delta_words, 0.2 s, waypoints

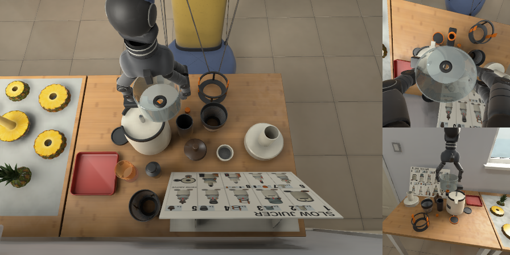R -97 555 307, 1 100 0, 99 -1 13, 115, tips 0 -71 177, 15 67 178, -15 65 178. Base. Camera 855, -1 94 35, 100 2 0

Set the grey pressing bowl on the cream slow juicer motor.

R left 45 down 8 near 18 ccw 1 close 14t500523501i500479500m500480500 B500500500
